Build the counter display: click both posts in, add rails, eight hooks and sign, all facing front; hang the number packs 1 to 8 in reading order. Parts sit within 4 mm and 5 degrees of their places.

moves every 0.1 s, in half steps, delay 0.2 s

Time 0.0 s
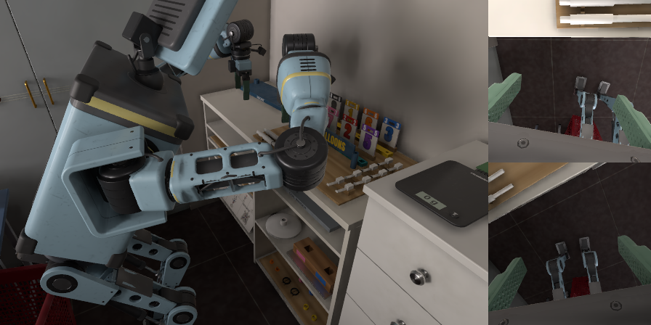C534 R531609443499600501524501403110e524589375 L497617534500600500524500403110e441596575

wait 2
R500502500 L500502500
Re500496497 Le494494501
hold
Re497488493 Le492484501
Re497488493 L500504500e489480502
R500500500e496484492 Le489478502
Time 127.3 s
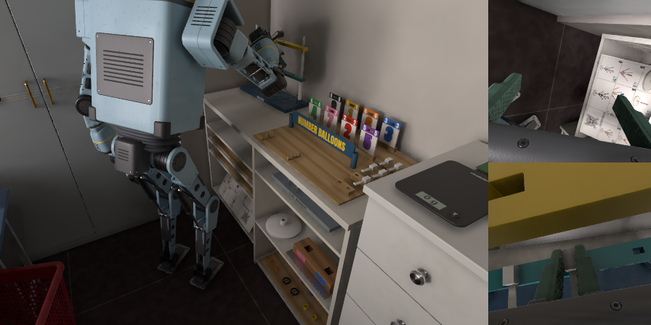C534 R550626651558572538553502415015e526615560 L370757601546580539572441537110e332637574

R496502499
hold
R498508499
R500512500
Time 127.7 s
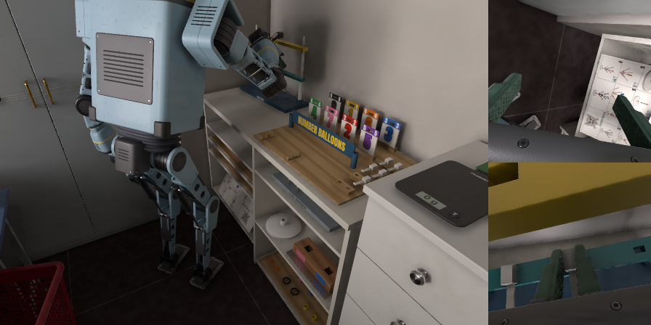C534 R550627651559572538553502415015e526616559 L371757601546580539572441537110e332637574

R500514500
R500512500
R500508500
hold
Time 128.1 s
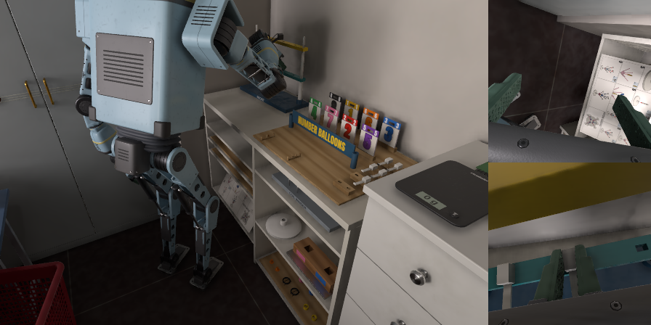C534 R550630651558572538553502415015e526617559 L370757601546580539572441537110e332637574

hold
R500502500500500500515
hold
hold
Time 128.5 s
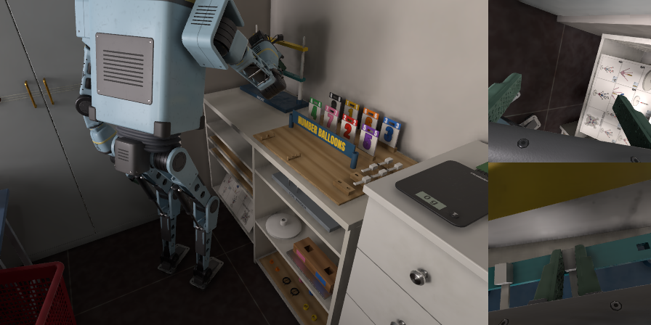C534 R550630651558572538552502415015e526617558 L370757601546580539572441537110e332637574

hold
R497494497
R489486493
R483480487
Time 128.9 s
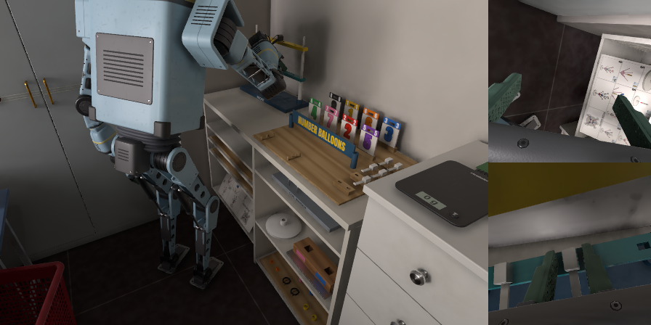C534 R550630651558572538552502415030e526617558 L371757601546580539572441537110e332637574

R481478485
R489480479
R502490469e516500479
R513498458
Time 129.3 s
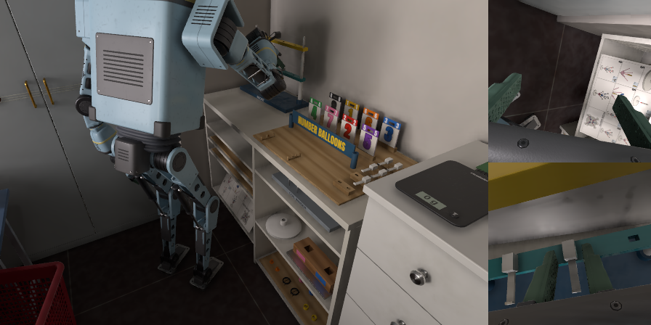C534 R546626648558572538553502415030e526617558 L370757601546580539572441537110e332637574

R523500444
R530504431
R537504421
R540506411
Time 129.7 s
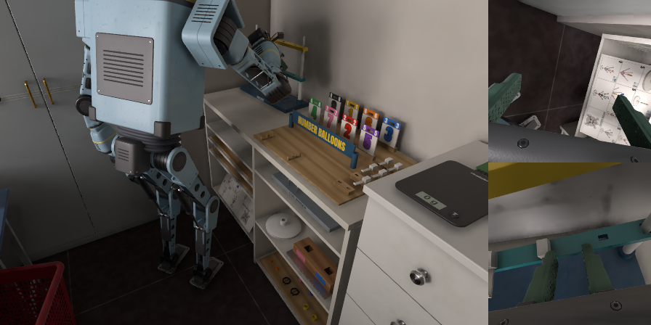C534 R550625637558572538553502415030e530619550 L370757601546580539572441537110e333637574

R543506408
R543506408e533494399
R543508408e532486395
R545508406
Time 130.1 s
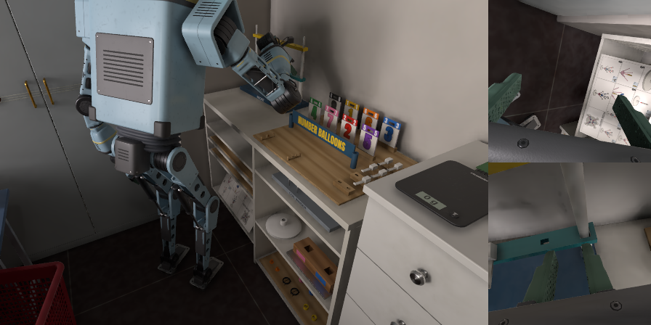C534 R558626618559572538553502415030e536621531 L371757601546580539572441537110e333637574

R545508406
R545508406
R545510406500502500500
R545508406
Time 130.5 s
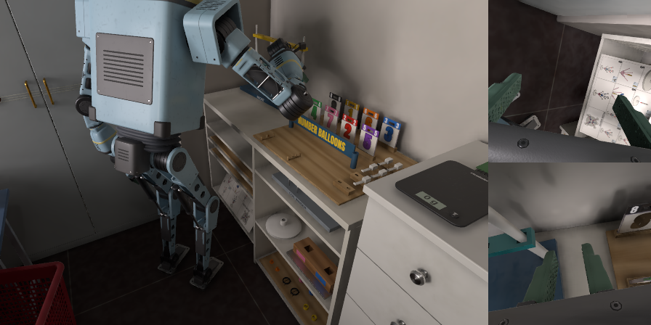C534 R569628595559571538553502415030e543614501 L371757601546580539572441537110e332637574

R542508410e483462398
R542508412e459490411
R543510406e446500415
R540512401499502498500
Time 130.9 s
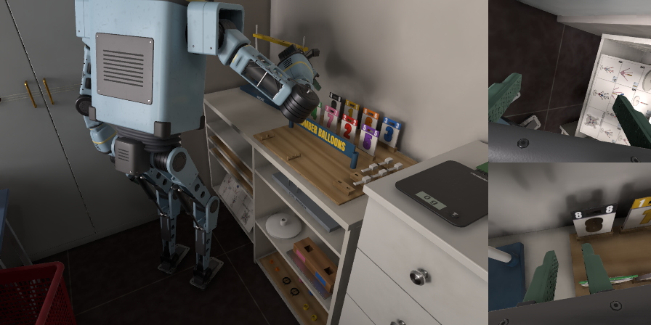C534 R577629578559571539553502415030e541607483 L370757601546580539572441537110e332637574

R535510399499504498500
R526510399
R519510397
R513512396499504498500
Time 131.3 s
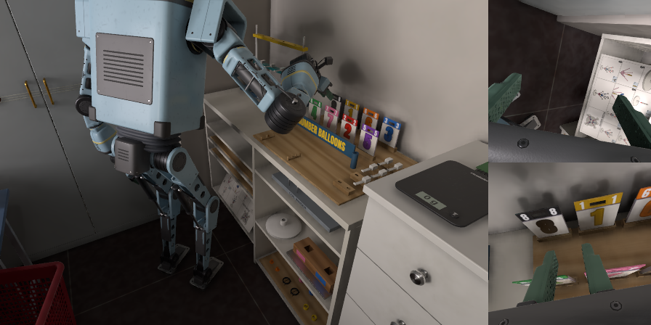C534 R585631556559571538552502415030e528606466 L371757601546580539572441537110e332637574

R506512396
R502512397
R502512397500502500500
R502512397
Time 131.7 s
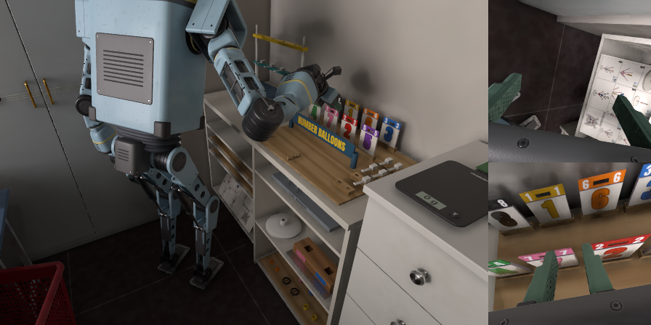C534 R587634531561570537551501414030e507604449 L370757601546580539572441537110e332637574

R502514397501504498500
R500518397
R498518398498502499500
R500520399e448478484
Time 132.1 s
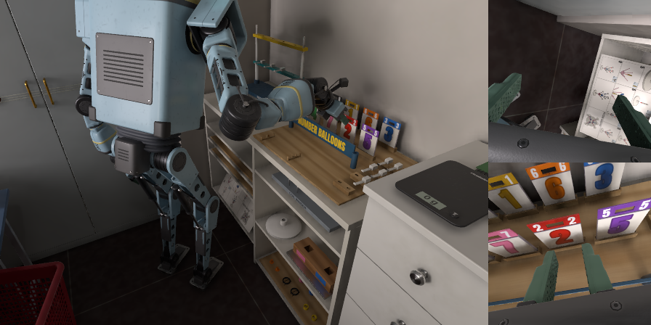C534 R588637511562570536549501413030e495599443 L370757601546580539572441537110e332637574

R500522399e449502497
R500522399e454510502
R498524398500502500500
R499526401
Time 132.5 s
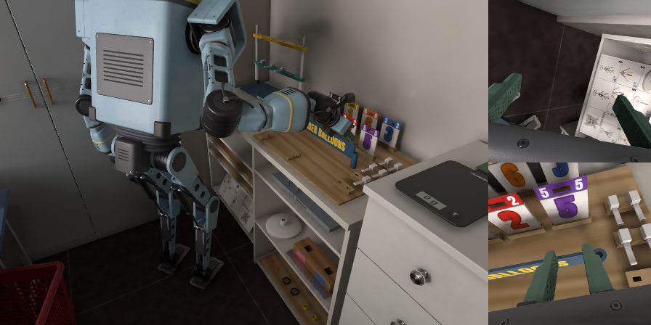C534 R588642486562570535549501413030e481594439 L370757601546580539572441537110e332637574

R501526403
R504526412
R505528425
R509528442
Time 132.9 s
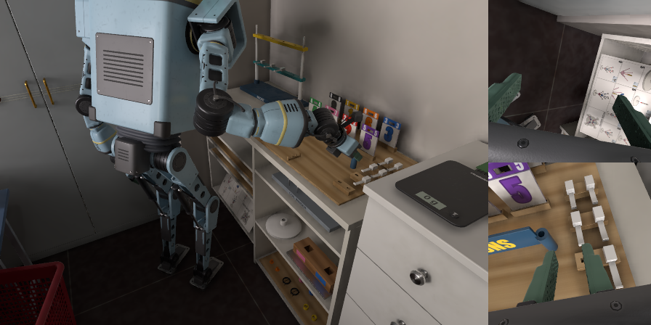C534 R589647465563569535548501412030e478593439 L371757601546580539572441537110e332637574

R512526462
R518526480
R518524496
R515518506
